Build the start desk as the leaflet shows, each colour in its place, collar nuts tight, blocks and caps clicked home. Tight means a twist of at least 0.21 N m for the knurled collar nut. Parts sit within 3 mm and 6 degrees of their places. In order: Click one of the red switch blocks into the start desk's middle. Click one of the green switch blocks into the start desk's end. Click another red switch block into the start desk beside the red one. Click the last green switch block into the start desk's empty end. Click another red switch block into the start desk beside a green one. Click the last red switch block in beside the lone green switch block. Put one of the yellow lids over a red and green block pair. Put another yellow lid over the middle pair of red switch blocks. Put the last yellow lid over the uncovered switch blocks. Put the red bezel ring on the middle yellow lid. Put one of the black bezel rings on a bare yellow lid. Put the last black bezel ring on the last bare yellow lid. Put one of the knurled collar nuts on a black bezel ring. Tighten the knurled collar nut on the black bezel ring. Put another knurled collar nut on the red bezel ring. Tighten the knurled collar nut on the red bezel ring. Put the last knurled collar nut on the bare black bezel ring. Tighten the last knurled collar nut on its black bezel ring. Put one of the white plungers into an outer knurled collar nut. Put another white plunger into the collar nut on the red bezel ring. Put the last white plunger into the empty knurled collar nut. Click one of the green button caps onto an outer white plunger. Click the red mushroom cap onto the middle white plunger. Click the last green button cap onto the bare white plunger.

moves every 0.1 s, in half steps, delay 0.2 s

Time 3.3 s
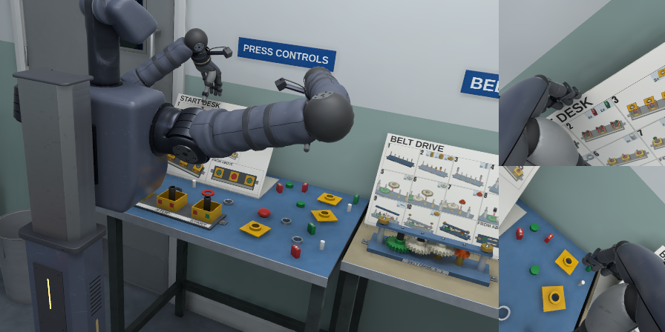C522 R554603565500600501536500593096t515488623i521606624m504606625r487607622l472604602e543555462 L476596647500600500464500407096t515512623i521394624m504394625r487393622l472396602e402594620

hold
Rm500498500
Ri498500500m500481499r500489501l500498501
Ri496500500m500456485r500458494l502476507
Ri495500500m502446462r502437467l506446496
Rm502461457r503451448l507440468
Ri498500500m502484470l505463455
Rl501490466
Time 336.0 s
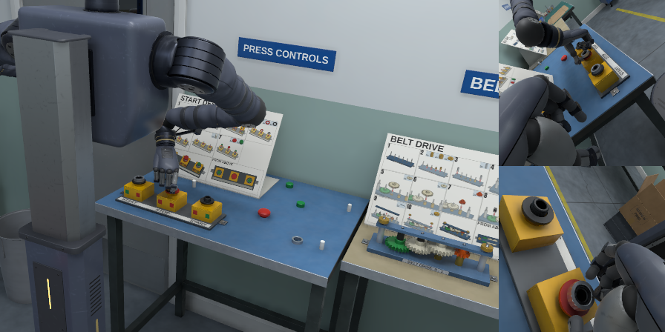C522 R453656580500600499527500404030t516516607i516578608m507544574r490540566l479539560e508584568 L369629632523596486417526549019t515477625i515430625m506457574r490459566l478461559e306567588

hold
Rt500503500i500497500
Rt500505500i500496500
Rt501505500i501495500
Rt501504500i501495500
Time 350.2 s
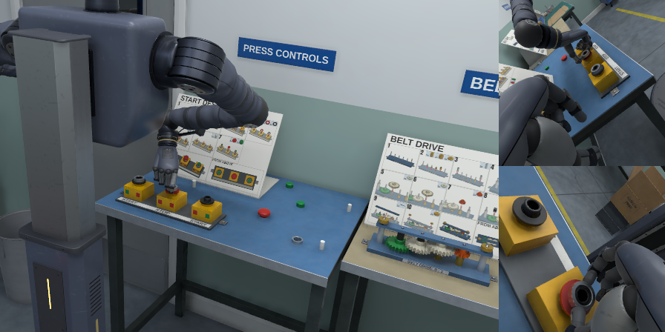C522 R453657580500600500509500400016t517525606i517568607m506544563r490541557l478542551e511585567 L369629632523596486417526549019t515477625i515430625m506457574r490459566l478461559e306567588

R500500500500548500500
R500500500500546500500
R499500502500546500500
R499500502500548500500
R500500500502548501500
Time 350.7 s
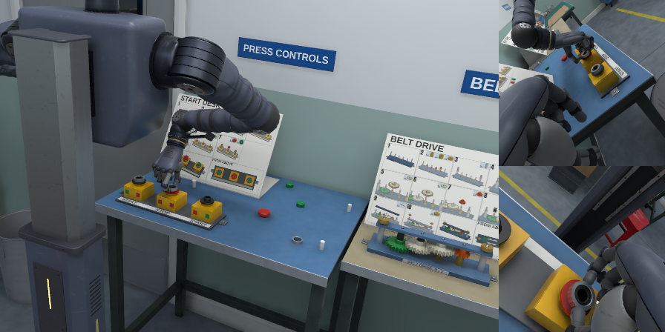C522 R453657581500600500464500407016t517525607i517568607m506545562r490542556l478542551e518587561 L369629632523596486417526549019t515477625i515430625m506457574r490459566l478461559e306567588

R500500500502548501500
R500500500499546502500t500505498i501493498r499501499
R500500500499546502500t500506498e529500468
R500500500500548500500t500507497i501492497
R500500500500548500500t500506498
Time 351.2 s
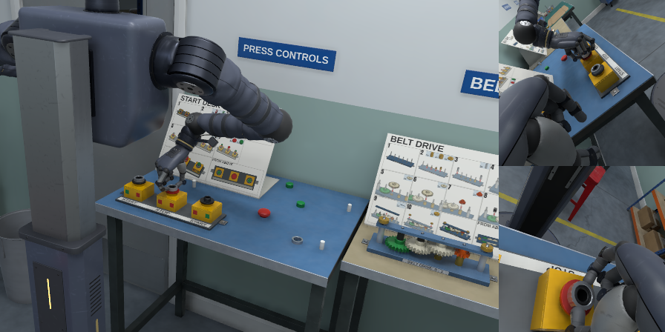C522 R454657581500600500427499432016t517525607i517568607m506545562r490542556l478542551e526589551 L369629632523596486417526549019t515477625i515430625m506457574r490459566l478461559e306567588

R500500500500546500500t500505498i501493498
R500500500502546501500
R500500500502548501500i501494498
R500500500500548500500t501506497i501493497
R500500500500548500500t501507497i501492496
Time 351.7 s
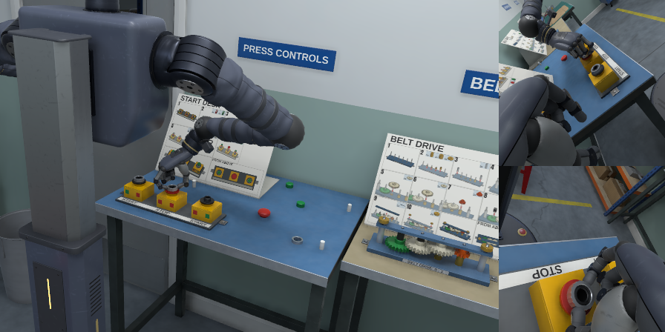C522 R454657581500600500404499471016t517525607i517567608m506545562r490543556l478542551e534590542 L369629632523596486417526549019t515477625i515430625m506457574r490459566l478461559e306567588

R500500500500548500500t501508497i502491496
R500500500500546500500
R500500500500546500500
R498500499502548501500
R498500499503548499500
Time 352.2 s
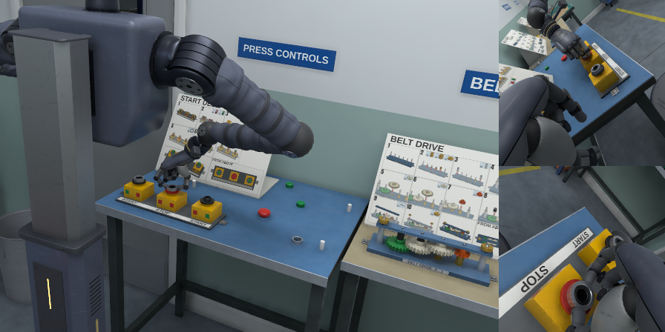C522 R454657581499600500401500516016t517525607i518567608m506545562r490543556l478542551e538591532 L370629632523596486417526549019t515477625i515430625m506457574r490459566l478461559e306567588

R500500500500548500500
R500500500500548500500
R500500500501548498500
R500500500501548498500
R500500500500548500500
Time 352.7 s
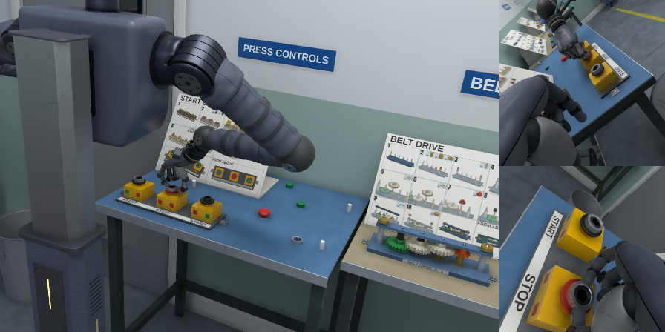C522 R455657581499600500419499558016t516525607i518567608m506545562r490543556l478542551e538597520 L370629632523596486417526549019t515477625i515430625m506457574r490459566l478461559e306567588

R498500499500548500500
R498500499501548498500e466536471
R498500499501548498500
R498500499501548498500
R498500499501548498500
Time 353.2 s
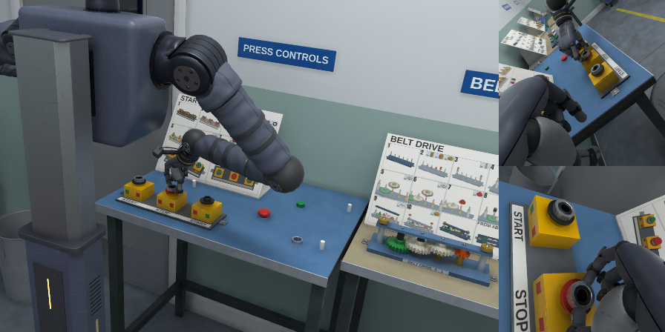C522 R455657581499600500453500588016t516525607i518567608m506545562r490543556l478542551e530607510 L370629632523596486417526549019t515477625i515430625m506457574r490459566l478461559e306567588

R498500499501548498500
R498500499500548500500
R498500499498548499500
R498500499499548497500e443528492
R500500500499548497500
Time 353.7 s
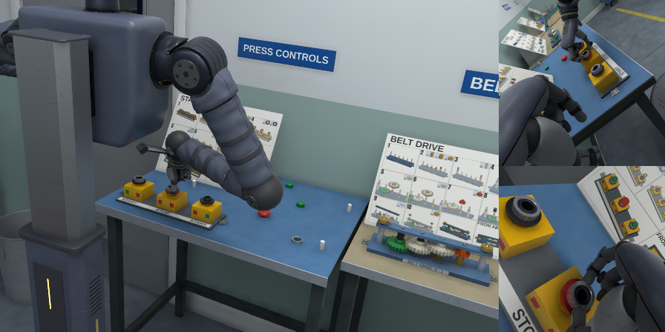C522 R455657580499600501496499600016t516525607i518567608m506545562r490543556l478542551e518616503 L370629632523596486417526549019t515477625i515430625m506457574r490459566l478461559e306567588

R500500500499548497500t503508497i501491497
R500500500501546498500
R499500502501538498500
R497500501498528499500
R499500502498514499500
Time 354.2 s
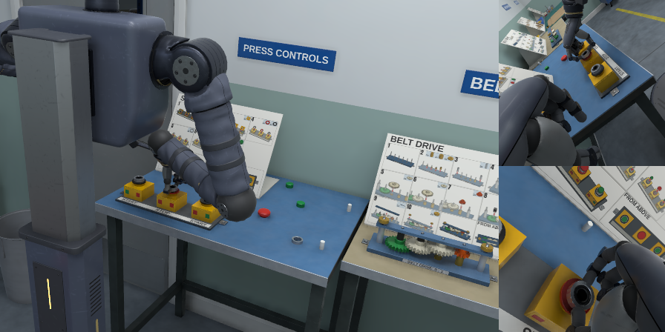C522 R455657580500600501540499592016t517525607i517567608m506545562r490543556l478542551e502623500 L369629632523596486417526549019t515477625i515430625m506457574r490459566l478461559e306567588

R499500502
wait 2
Rt501504498i501496498
Rt499500500i500499500
Rt500498500i500501500
Rt500497500i500502500
Rt500496500i500504500
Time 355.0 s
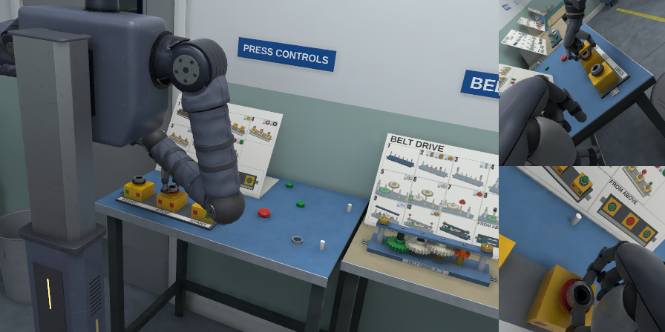C522 R455657580500600501551499586017t516524607i517568608m506545562r490543556l478542551e497624500 L369629632523596486417526549019t515477625i515430625m506457574r490459566l478461559e306567588

Rt500493500i499509499m500499503r500499502l500499501
Rt499493500m500499506r500498506l501497503
Rt499496500m500500507r500499504l501498505
Rm500500506l500499503
Rm500500505r500499505l500500502
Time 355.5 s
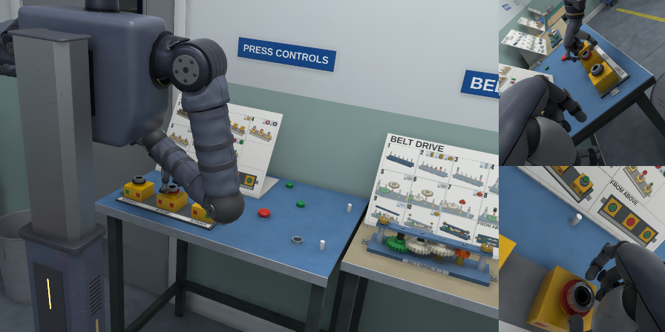C522 R455657580500600501551500586030t516516607i516577607m506543567r490541559l479540553e497624500 L369629632523596486417526549019t515477625i515430625m506457574r490459566l478461559e306567588

R500500500500496500500m500500504l500500502
R500500500500490500500t500501500r500499504
R500500500500480500500r500500502l500500502e531492505
R500500500500468500500
R502500501500456500500l500500502
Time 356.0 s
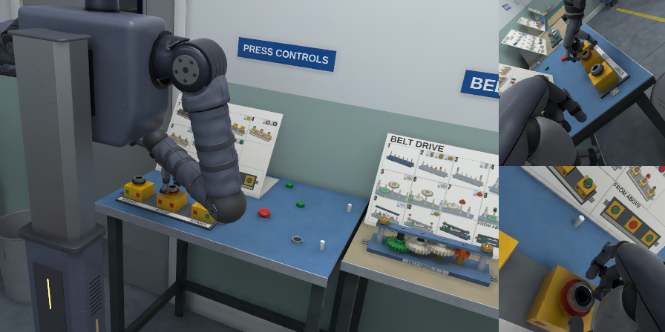C522 R455657580500600500546500589030t516516607i516578607m506544574r490540565l478539557e498624500 L369629632523596486417526549019t515477625i515430625m506457574r490459566l478461559e306567588

R500500500500448500500
R499498502500444500500l501500501
R499498502499442502500
R501500503499442502500e571460524
R499500502501442503500
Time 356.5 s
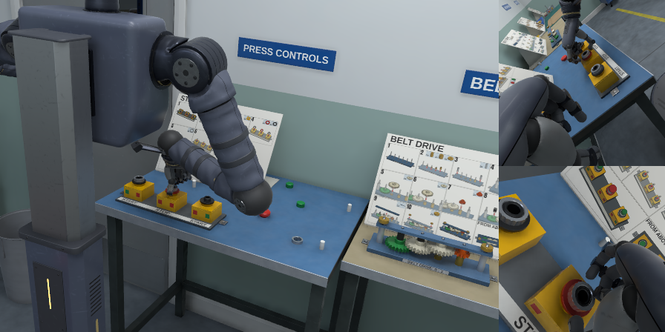C522 R455657580501600500502500600030t516516607i516578607m506544574r490540566l479539559e513619502 L369629632523596486417526549019t515477625i515430625m506457574r490459566l478461559e306567588

R500500500499442502500
R500500500500442500500
R499500502500442500500
R501500503499442502500
R501500503499442502500
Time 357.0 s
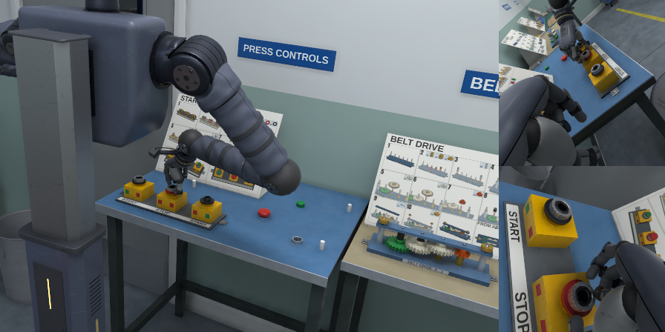C522 R455657581501600501449500586030t516516607i516578607m506544574r490540566l479539559e529608510 L369629632523596486417526549019t515477625i515430625m506457574r490459566l478461559e306567588

R499500502499442502500
R499500502499442502500
R497500501499442502500
R497500501500442500500
R497500501500442500500
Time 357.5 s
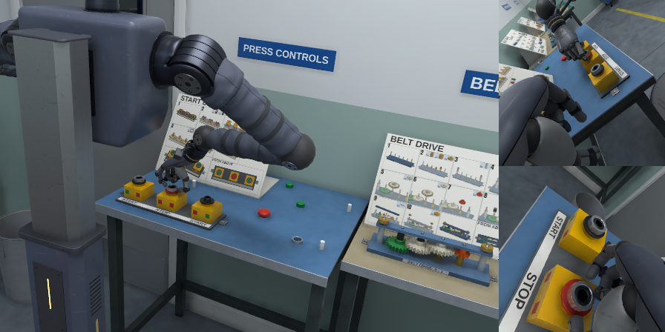C522 R454657581500600501411500546030t516516607i516578607m506544574r490540566l479539559e538596523 L369629632523596486417526549019t515477625i515430625m506457574r490459566l478461559e306567588

R498498499499442502500
R498498499497440501500
R498500499498440499500
R498500499500442500500
R498498499500442500500
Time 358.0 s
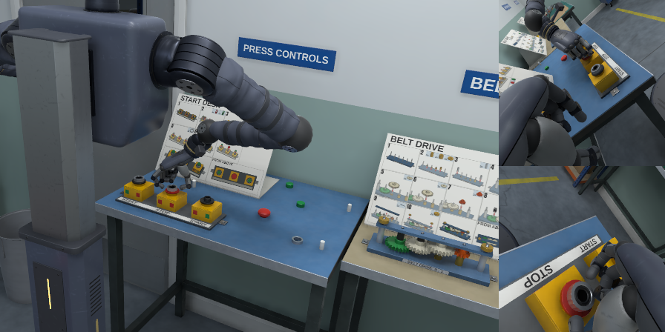C522 R454657581500600500400500492030t516516607i516578607m506544574r490540566l479539559e537589537 L369629632523596486417526549019t515477625i515430625m506457574r490459566l478461559e306567588

R498498499500442500500
R499500497500442500500
R499500497500442500500
R499500497500442500500e464490547
R498500499500442500500
